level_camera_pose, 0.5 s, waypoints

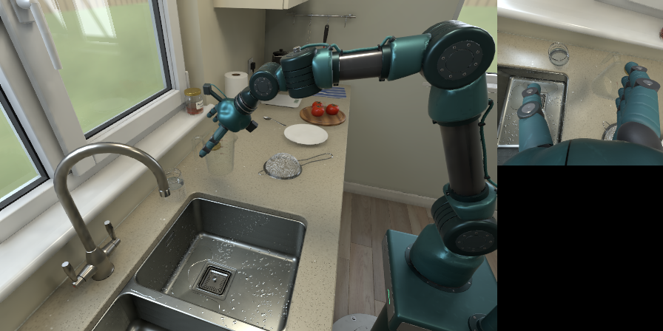R -107 383 707, -62 73 28, 21 -19 96, 126, tips 0 -76 145, 35 74 147, 12 74 147, -12 74 147, -35 74 147. Camera 1519, 0 57 82, 100 0 0
R473596427438573528521481596126t500500500i500500500m500500500r500500500l500500500

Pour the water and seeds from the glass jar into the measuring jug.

R463603417429568517523500597126
